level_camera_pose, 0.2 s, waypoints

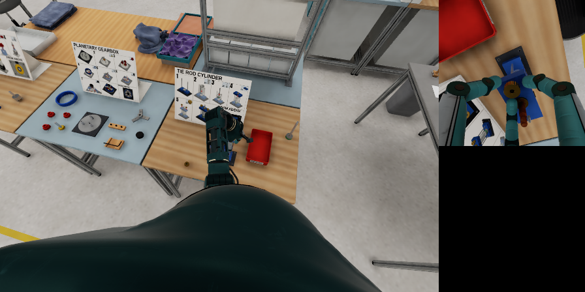R 54 762 450, 0 100 0, -93 1 -36, 38, tips 0 -27 152, 24 14 152, -23 13 152. Base. Camera 1720, 0 87 50, 100 0 0
R514691363500600500407501464038t500500500i500500500m500500500 B500500500

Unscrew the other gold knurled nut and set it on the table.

R514691362500600500406501465041t500498500i502501500m499501500
